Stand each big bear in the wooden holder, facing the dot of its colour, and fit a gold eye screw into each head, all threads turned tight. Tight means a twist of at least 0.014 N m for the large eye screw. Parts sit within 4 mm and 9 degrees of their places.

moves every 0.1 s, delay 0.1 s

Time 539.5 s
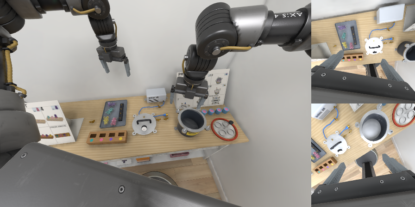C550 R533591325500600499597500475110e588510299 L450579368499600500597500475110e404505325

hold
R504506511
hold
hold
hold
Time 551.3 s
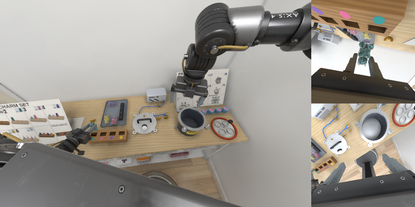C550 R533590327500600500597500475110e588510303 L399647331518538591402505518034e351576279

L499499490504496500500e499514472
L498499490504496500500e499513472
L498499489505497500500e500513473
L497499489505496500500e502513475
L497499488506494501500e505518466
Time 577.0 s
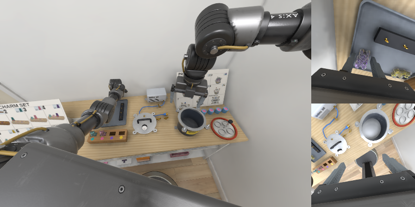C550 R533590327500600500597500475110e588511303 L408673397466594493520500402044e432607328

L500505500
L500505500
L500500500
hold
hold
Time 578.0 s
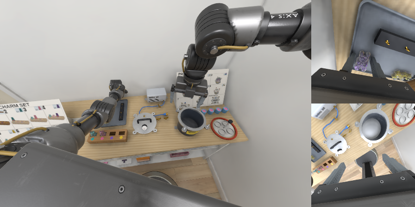C550 R533590327500600500597500475110e588511303 L408674397466594493520500402044e432606328

L500500499500500500460
L500500499500500500465
hold
hold
L500494500
L500487500501499500500
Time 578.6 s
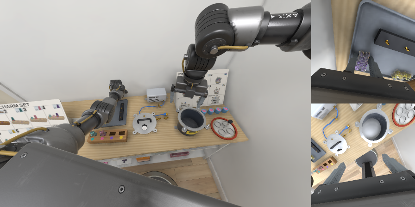C550 R533590327500600500597500475110e588511303 L408674397466594494520500402033e432607328

L501483500503498499500
L502483499506496498500
L503485496510494497500
L505486492514492496500
L507487488518490495500
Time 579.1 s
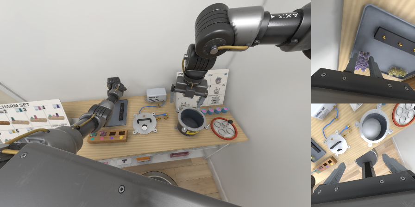C550 R533590327500600500597500475110e588511303 L409666396469595501526509404033e427612323

L509488484520489495500
L511489478522488494500
L514489472524487492500
L515489465527485489500
L516490461528484488500e491532433
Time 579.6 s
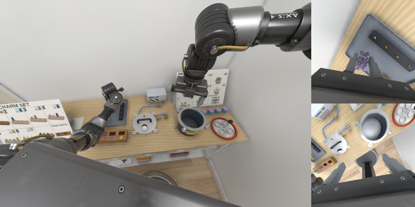C550 R533591327499600500597500475110e588511303 L415660386477592533547540421033e416627303

L516491461526485488500e509533429
L515490465523488488500e539532429
L512491467521489488500e564528423
L507492472518490490500e561517426
L505493475515492491500e539506434
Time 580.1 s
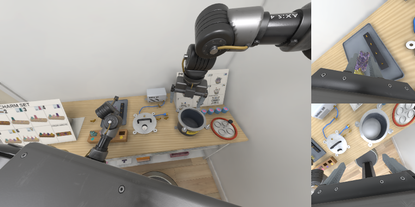C550 R533590327500600500597500475110e588511303 L423654367484574566574553458033e428643266

L505494477513495490500e511499443
L505494478513496490500e495497449
L506494476514496489500e487494450
L508492469518495485500e478487439
L509489461521494480500e477479431
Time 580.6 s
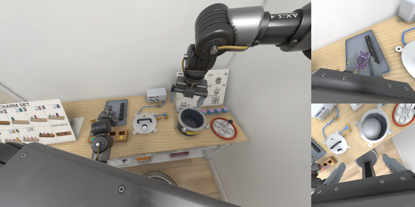C550 R533590327500600500597500475110e588511303 L425651354488558581587546480033e435643236

L507488458519495478500e483475434
L504489459516495479500e490473442
L501491464511495481500e494475453
L498493470506495484500
L497497478501496487500
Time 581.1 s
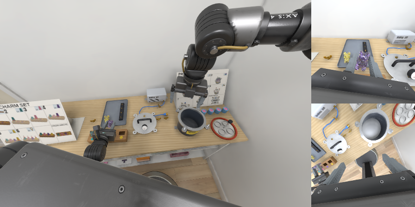C550 R533590327500600500597500475110e588511303 L428645333495534594599514500033e428631204

L497499485499496491500
L498500492
hold
hold
hold
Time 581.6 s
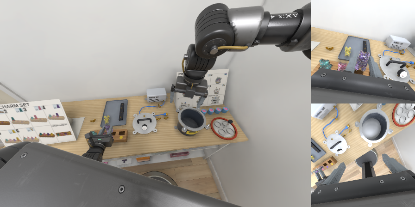C550 R533591327500600500597500475110e588511303 L427644326494534594600500506033e427626196

hold
L499505500
L499510500
L500512501
L501511501
L501510500499500500500
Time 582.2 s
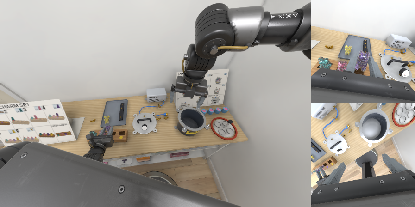C550 R533590327500600500597500475110e588511303 L427647326494534594600500506033e427626197

L501506500
L501503500
hold
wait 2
L500500500
L500501500501500499500
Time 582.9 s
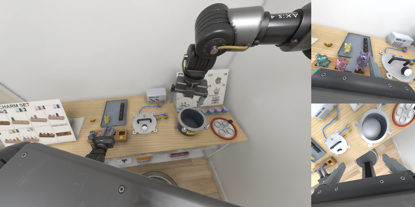C550 R533591327500600500597500475110e588511303 L427651326494535594600500506033e428627197

L500502500
L500504500
L500505500
L500505500
L500504500
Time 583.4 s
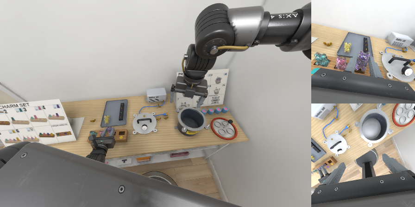C550 R533591327500600500597500475110e588511303 L427652326495534594600499506033e428627197

L500504500
L500504500
L500504500
L500504500
L500504500
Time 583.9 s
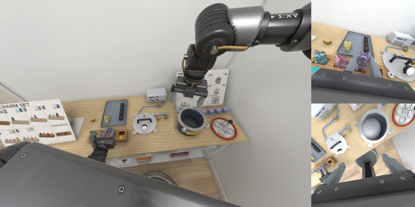C550 R533591327500600500597500475110e588511303 L427655326495534594600499506033e428627197

L500504500
L500505500
L500505500
L500504500
L501503500
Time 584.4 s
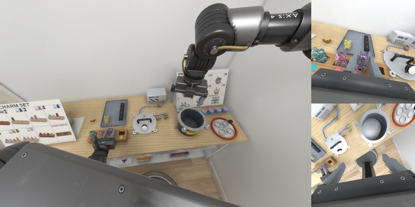C550 R533591327500600500597500475110e588511303 L427657326495534594600499506033e428627198

L501502500
L500503500
L500504501500501500500
L500504501
L500505500
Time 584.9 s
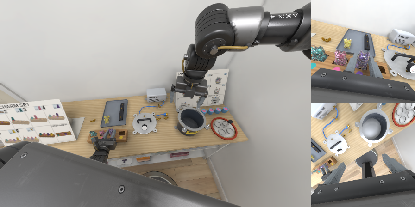C550 R533591327500600500597500475110e588511303 L427659327495534594600500505033e428627198

L500505500
L500505500
L499505500
L499505500
L499504499
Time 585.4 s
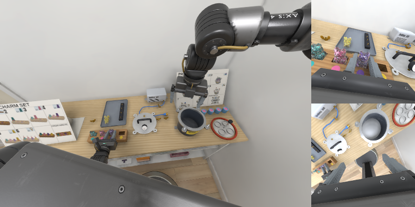C550 R533591327500600500597500475110e588511303 L427662327495534594600499505033e428628199

L500505499
L500508500
L500500500499500500500
hold
hold
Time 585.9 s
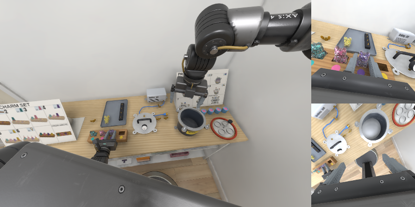C550 R533591327499600500597500475110e588511303 L427662327495533594600500505033e427628199

hold
hold
hold
L500501500499500500515
L500501500499500500511
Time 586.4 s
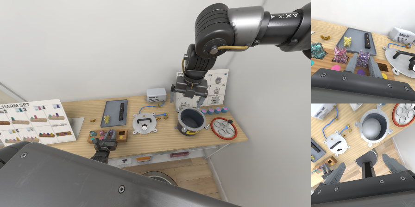C550 R533590327500600500597500475110e588511303 L427662327495533594600500505033e428628199

hold
hold
L500499500
hold
hold
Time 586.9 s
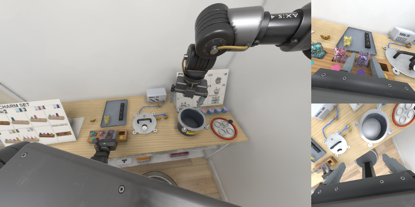C550 R533590327500600500597500475110e588511303 L427662326495534594600500505044e428628199

hold
L500495499
L499490499
L499485499
L501481501500502501500
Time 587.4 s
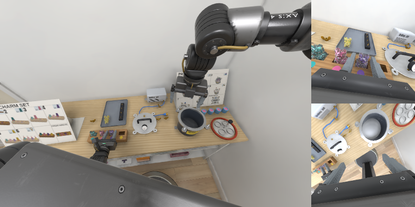C550 R533591327500600500597500475110e588511303 L427660326495534594600500505044e427627198

L506478506499511508500
L510478512499522516500
L509481518498529522500
L507486523498531526500
L503491525497531529500
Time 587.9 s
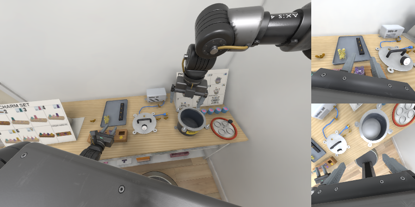C550 R533590327499600500597500475110e588511303 L430649331514537592595520477044e406626204

L499496524497530531500
L495501522497529532500
L492505519496528532500
L489508516496528532500
L486510515496528533500
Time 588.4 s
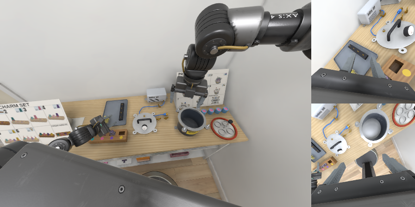C550 R533591327500600500597500475110e588511303 L429648342533554577552558437044e368613238

L484511513497528533500
L482511511497529532500
L480511509496529531500
L478510507496529531500
L477511506496529531500
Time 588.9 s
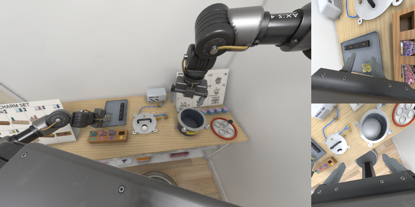C550 R533591327500600500597500475110e588511303 L420654350526580554466560427044e355594269

L478513505495528530500
L482514504494526527500
L486514504494523523500
L490514503495519519500e513506522
L493514501496515516500e510500520
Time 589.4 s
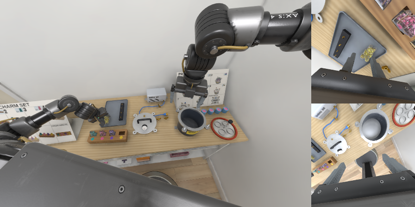C550 R533591327500600500597500475110e588511303 L408661353503592538413521456044e360592286

L495511500497511512500e507496517
L497507500497508508500e505496513
L498503500498504504500e503497508
hold
L500500499
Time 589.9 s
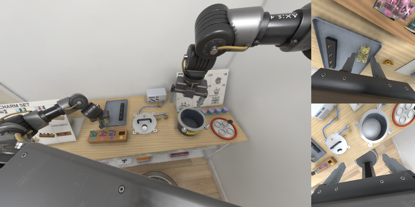C550 R533591327500600500597500475110e588511303 L406666353492594533404501473044e364591294

hold
hold
hold
L500501500500501500500
L500502499501502501500
L499503499501503501500
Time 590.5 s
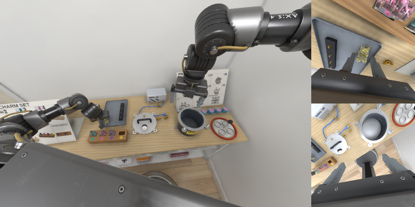C550 R533591327500600500597500475110e588511303 L406667353492594533404501474044e363591294

L500504499500503500500
L500504499500503500500
L500503499500503500500
L499503499500502500500
L499504500
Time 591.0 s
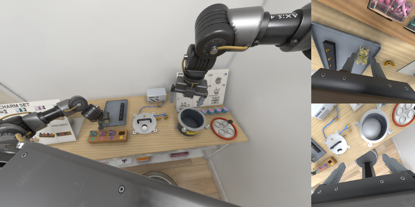C550 R533591327500600500597500475110e588511303 L406669353493594534402500479044e363591293

L500505500
L500505500
L500505500
L500505499
L500504500
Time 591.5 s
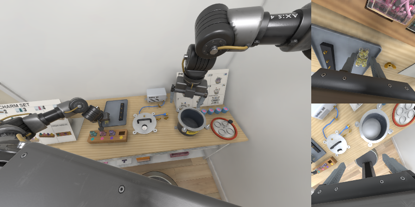C550 R533591327500600500597500475110e588511303 L405671353493594534402500480044e363592292

L501504500
L501505499
L501505499
L500505500
L500505500
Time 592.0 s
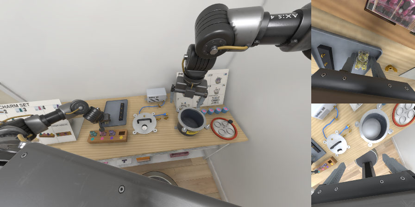C550 R533591327500600500597500475110e588511303 L405674352493594534402500480044e363593291

L500504500
L500500500
hold
hold
hold
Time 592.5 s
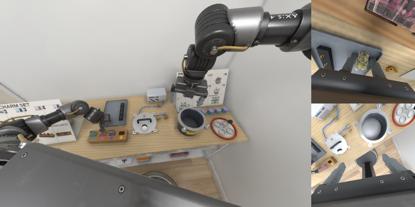C550 R533591327500600500597500475110e588511303 L405674353493594534402500480044e363594291

hold
hold
L500500500500500500460
L500500500500500500460
L500500500500500500460
hold
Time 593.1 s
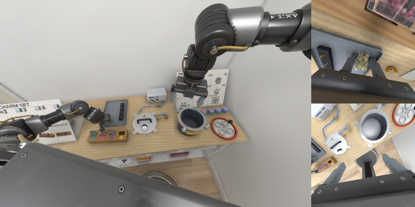C550 R533591327500600500597500475110e588511303 L405674353493594534402500480037e363593291

L500500499500500500490
L500500500500500500490
L500500500500500500490
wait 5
L500496500
L500492500
L500488500
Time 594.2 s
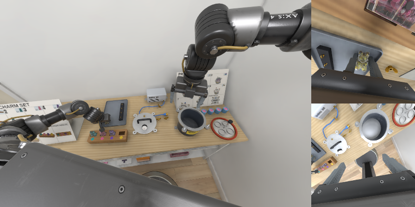C550 R533591327500600500597500475110e588511303 L405674352493594534402500480033e363593291

L502485499500499498500
L509480498498489488500
L517477497496479476500
L524477495497473469500
L528477493500471468500
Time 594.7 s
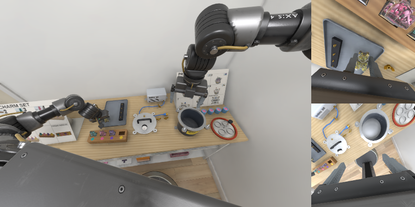C550 R533591327500600500597500475110e588511303 L409665352505595531408517464033e360588291

L530479491501470468500
L531480489502470467500
L531481488502470467500
L530483488502469467500
L530485488502470467500
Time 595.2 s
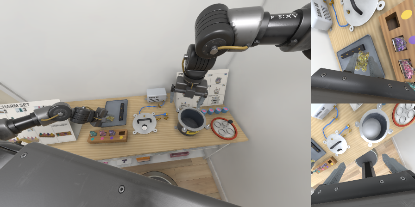C550 R533591327500600500597500475110e588511303 L425654347538581545464558427033e351579278

L528487487502470467500
L525488488503470467500
L520489488504471467500e526561432
L517490487504470468500e541567424
L515492487504470469500e556565425
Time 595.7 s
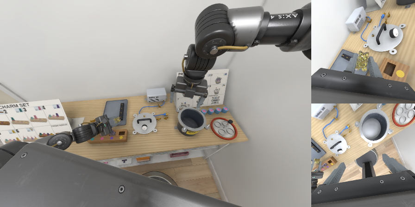C550 R533591327500600500597500475110e588511303 L439647340547551572543558431032e356597254

L513493486504469470500e570560426
L509494484503469472500e580550432
L505496484501470476500e581537442
L501499484498472480500
L498500487496477484500
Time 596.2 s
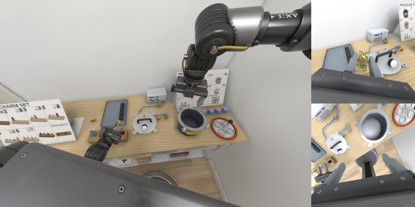C550 R533591327500600500597500475110e588511303 L445644333520528594594523474032e392625217

L496502490495482488500
L496502493495486492500
L497502495496490494500
hold
L499500499
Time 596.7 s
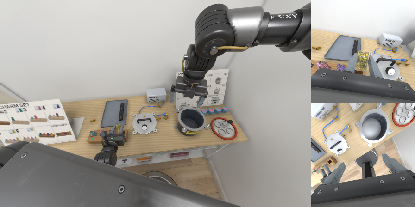C550 R533591327500600500597500475110e588511303 L443644327496534594600501504032e418630206

hold
hold
hold
hold
L500504500
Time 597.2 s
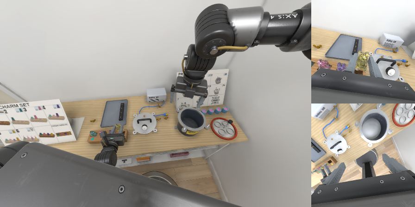C550 R533591327500600500597500475110e588511303 L443644327495534594600500505032e419630206

L499509500
L498511499500499500500
L498511499
L499510499
L499507500
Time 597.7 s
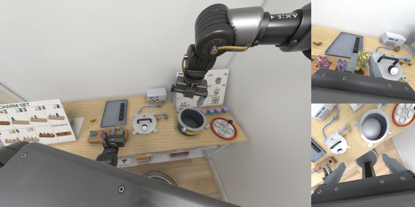C550 R533591327500600500597500475110e588511303 L442649327494534594600500506032e418630206

hold
L500501500
hold
hold
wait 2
L501501500
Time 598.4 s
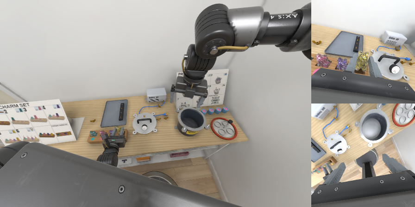C550 R533591327500600500597500475110e588511303 L442651327494534594600500506032e417630206

L501503500
L500504500
L500504500
L500504500
L500504500
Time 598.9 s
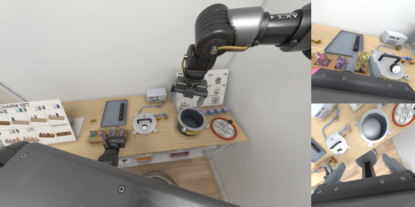C550 R533591327500600500597500475110e588511303 L442653327494534594600500506032e417630206

L500504500
L500504500
L500504499
L500504499
L501505500
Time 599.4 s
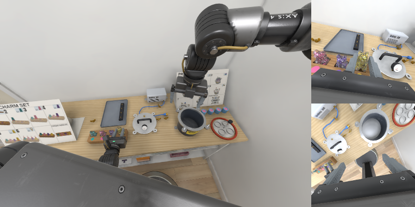C550 R533591327500600500597500475110e588511303 L442655327494534594600500506032e417630206

L501505500
L500505500
L500505499
L501504500
L501503500
